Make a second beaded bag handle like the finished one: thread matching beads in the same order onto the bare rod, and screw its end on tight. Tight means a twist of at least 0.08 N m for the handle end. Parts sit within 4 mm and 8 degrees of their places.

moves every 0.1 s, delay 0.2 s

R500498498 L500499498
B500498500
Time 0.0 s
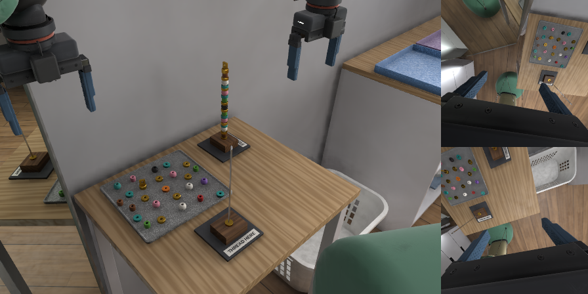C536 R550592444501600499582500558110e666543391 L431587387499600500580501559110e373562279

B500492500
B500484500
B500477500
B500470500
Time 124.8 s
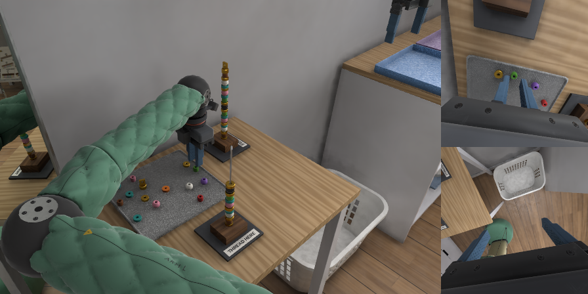C536 R620592496500600499582500558110e736543442 L484672462500600501565501424023e437611344

L500512499
L500509499
L500505499
hold
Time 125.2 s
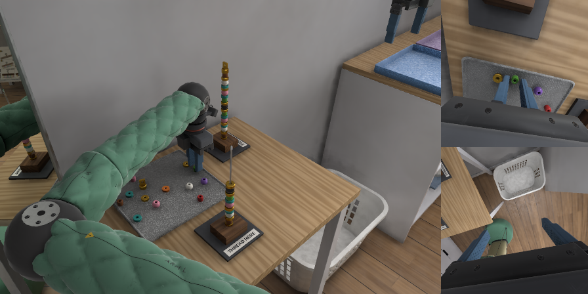C536 R620592496501600499582500558110e736543442 L484676462500600500565500424023e437614344

hold
L500498499500500500497
hold
hold
L500499498500500500497
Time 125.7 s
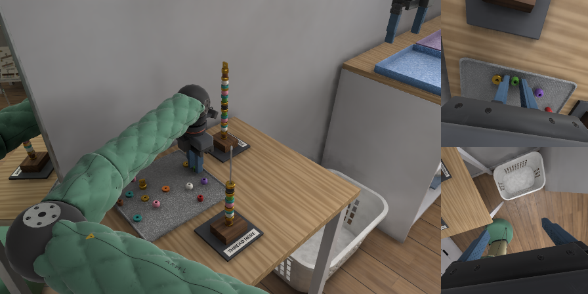C536 R620592496501600499582500558110e736543442 L484677462500600500565500424020e437614345

hold
L500499499500500500497
hold
L500499499501500500497
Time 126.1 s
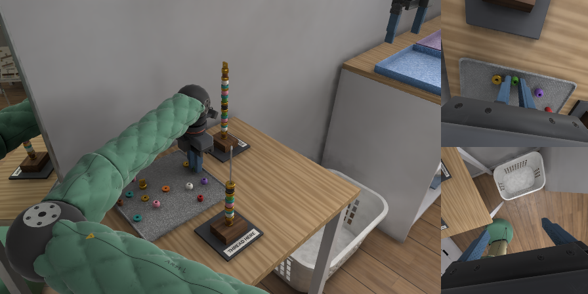C536 R620592496501600499582500558110e736543442 L484677462500600500565500424015e437614345

hold
L500498498500500500500
hold
hold
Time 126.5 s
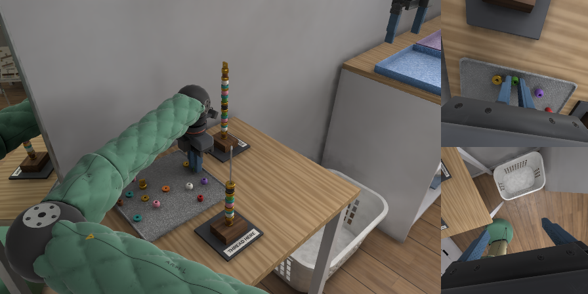C536 R620592496501600499582500558110e736543442 L484677462500600500565501424015e437614344

hold
L500493499e502496504
L500486498
L501477496
L502470494500498500500
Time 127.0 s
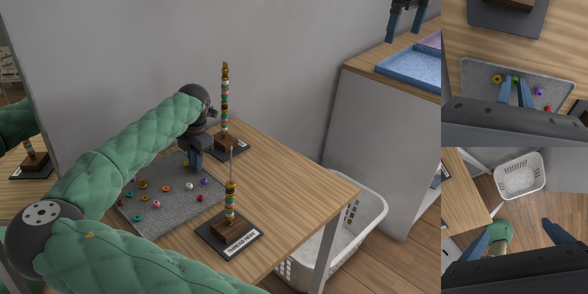C536 R620592496501600499582500558110e736543442 L484674462500600500565501424015e437612344

L503462491500491500500
L504457488500485500500e500481497
L506453485500482500500e500478495
L508454482500481500500e500479494
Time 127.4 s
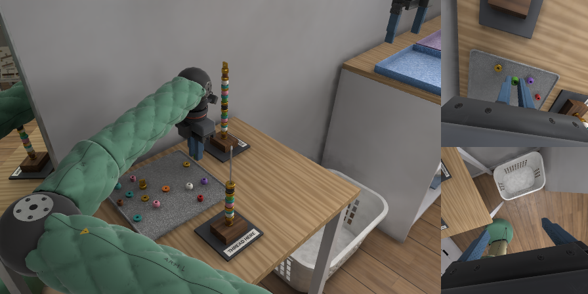C536 R620592496501600499582500558110e736543442 L485659459500600500574501432015e436605341

L509457479500481500500e499482491
L508457477500481500500e499481490
L509460475500482499500e499482489
L510460474500482499500
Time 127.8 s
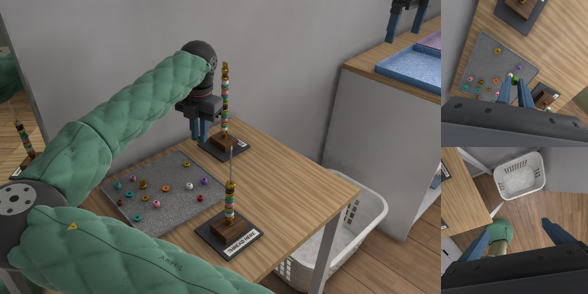C536 R620592496500600499582500558110e736543442 L489641451499600501590501456015e435595336

L511462471499481500500
L512465470499482500500
L512465468500481500500
L512468466500481500500e499482481
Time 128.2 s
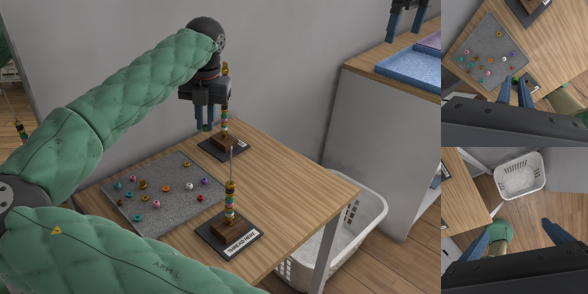C536 R620592496501600499582500558110e736543442 L493624439499600500599501483015e434587328

L513469464500482500500e499482480
L513472462500482499500e499485479
L514477461499482499500e499488479
L515482461499481499500e499490479
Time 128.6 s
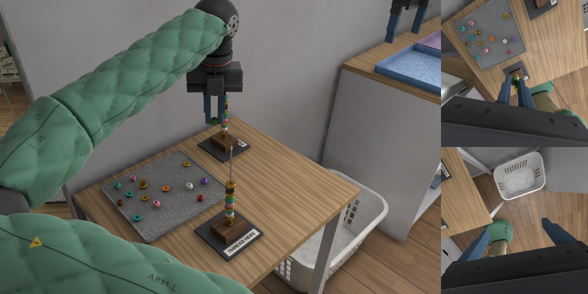C536 R620592496500600499582500558110e736543442 L499611424499600501599501511015e433578317

L515490464500481500500e499493480
L512498469500482500500e499497482
L508507477499489499500e498503488
L504511486500496499500
